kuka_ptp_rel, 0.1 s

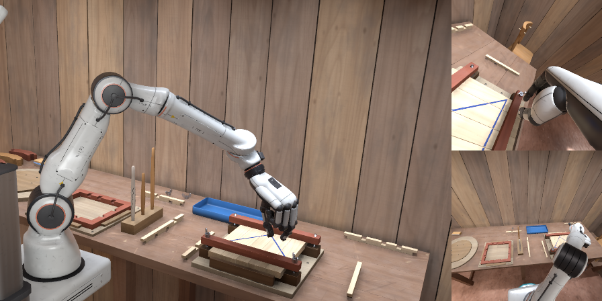R joints 46 21 97 -55 51 63, 446 -529 166, 0 -1 -100, -10 -100 1, 8, tips 21 46 177, 22 88 178, 8 62 106, -14 57 94, -31 55 85. Torso joints 530. Base. Camera -841 -907 790, 88 39 -27, 42 -91 6

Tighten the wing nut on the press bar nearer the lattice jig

PTP_REL {A1 -1.27, A2 -2.59, A3 3.89, A4 0.21, A5 -2.21, A6 0.20}
GRIP(7.5)
